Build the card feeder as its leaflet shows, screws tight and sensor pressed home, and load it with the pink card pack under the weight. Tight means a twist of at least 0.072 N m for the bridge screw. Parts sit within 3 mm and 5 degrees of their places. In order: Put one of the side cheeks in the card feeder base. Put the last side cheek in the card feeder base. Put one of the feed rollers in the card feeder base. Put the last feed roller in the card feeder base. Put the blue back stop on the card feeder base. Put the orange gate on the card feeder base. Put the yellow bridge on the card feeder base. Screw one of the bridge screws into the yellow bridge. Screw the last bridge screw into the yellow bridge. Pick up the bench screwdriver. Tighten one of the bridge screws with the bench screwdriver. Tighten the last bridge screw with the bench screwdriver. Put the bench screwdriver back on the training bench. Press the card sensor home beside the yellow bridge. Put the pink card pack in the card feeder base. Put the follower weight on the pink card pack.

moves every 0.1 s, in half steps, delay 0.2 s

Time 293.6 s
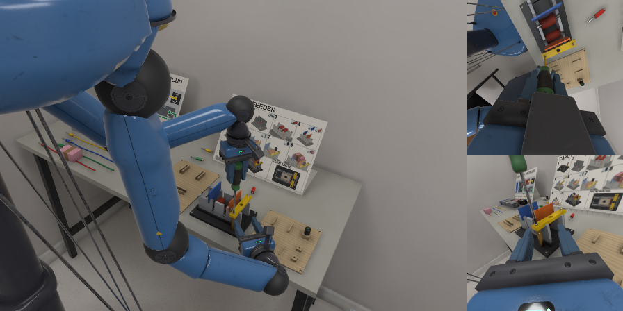C535 R519694441471508595596500530050e471644376 L511659451501600500595499530031e434619440

L500504500500606500500
L497504500500606500500
L499504499501606501500
L500504500501606501500
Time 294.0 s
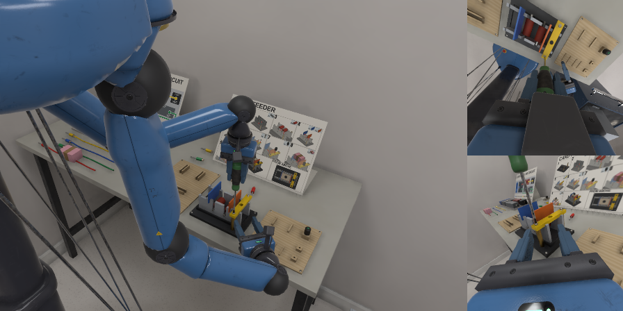C535 R519694441471508595596500530050e472644377 L511659451501600499589499455031e434619440

L500504500501608501500
L499504499501608501500
L499504499501606501500
L497504500501606501500
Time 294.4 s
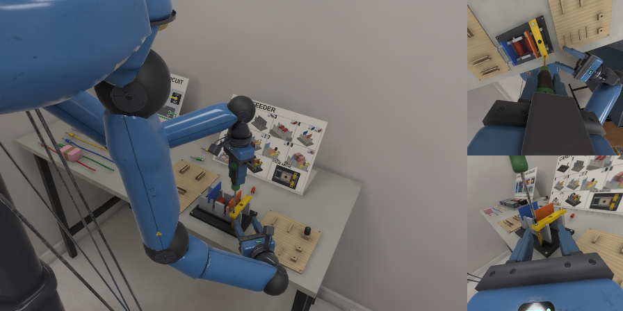C535 R519694441471508595596500530050e471644377 L512659450500600499530499404031e434619439

L497504500501606501500
L497504500501606501500
L497504500501606501500
L497504500501606501500
